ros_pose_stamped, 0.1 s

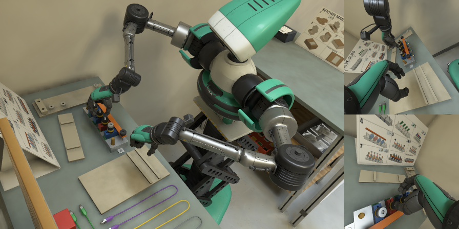R 512 -163 975, 0 1 -100, 77 -64 -1, 30, tips 15 24 125, 24 69 125, 6 69 125, -10 40 65, -21 39 60. L 446 93 1012, 1 -1 -100, -28 96 -1, 34, tips 15 -23 124, 23 -71 125, 6 -71 125, -10 -40 66, -21 -39 60. Base. Camera 800 638 1801, -46 -57 -68, -85 50 16
right_pose: {position: {x: 0.5122, y: -0.1627, z: 0.9751}, orientation: {x: -0.906, y: -0.424, z: -0.004, w: 0.006}}
right_gripper: {position: 0.0298}
right_thumb: {thumb_x: 0.0146, thumb_y: 0.0242, thumb_z: 0.1247}
right_index: {index_x: 0.0237, index_y: 0.0689, index_z: 0.1251}
right_middle: {middle_x: 0.0065, middle_y: 0.0691, middle_z: 0.1253}
right_ring: {ring_x: -0.0097, ring_y: 0.0397, ring_z: 0.0650}
right_little: {little_x: -0.0213, little_y: 0.0391, little_z: 0.0596}
left_pose: {position: {x: 0.4455, y: 0.0929, z: 1.0122}, orientation: {x: -0.141, y: 0.990, z: -0.006, w: 0.006}}
left_gripper: {position: 0.0335}
left_thumb: {thumb_x: 0.0150, thumb_y: -0.0227, thumb_z: 0.1241}
left_index: {index_x: 0.0234, index_y: -0.0712, index_z: 0.1252}
left_middle: {middle_x: 0.0062, middle_y: -0.0711, middle_z: 0.1252}
left_ring: {ring_x: -0.0099, ring_y: -0.0402, ring_z: 0.0661}
left_little: {little_x: -0.0210, little_y: -0.0391, little_z: 0.0598}
base: {forward: 0.0000, left: 0.0000, turn_left: 0.000}

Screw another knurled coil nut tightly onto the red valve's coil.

right_pose: {position: {x: 0.5410, y: -0.2229, z: 0.9576}, orientation: {x: -0.876, y: -0.482, z: -0.005, w: 0.004}}
right_thumb: {thumb_x: 0.0144, thumb_y: 0.0244, thumb_z: 0.1246}
right_index: {index_x: 0.0237, index_y: 0.0688, index_z: 0.1250}
right_middle: {middle_x: 0.0058, middle_y: 0.0694, middle_z: 0.1252}
right_ring: {ring_x: -0.0097, ring_y: 0.0403, ring_z: 0.0654}
right_little: {little_x: -0.0208, little_y: 0.0390, little_z: 0.0588}
left_pose: {position: {x: 0.4455, y: 0.0923, z: 1.0124}, orientation: {x: -0.141, y: 0.990, z: -0.006, w: 0.006}}
left_thumb: {thumb_x: 0.0151, thumb_y: -0.0224, thumb_z: 0.1241}
left_index: {index_x: 0.0234, index_y: -0.0708, index_z: 0.1251}
left_ring: {ring_x: -0.0100, ring_y: -0.0402, ring_z: 0.0659}
left_little: {little_x: -0.0216, little_y: -0.0391, little_z: 0.0592}
base: {forward: 0.0001, left: 0.0000, turn_left: 0.000}
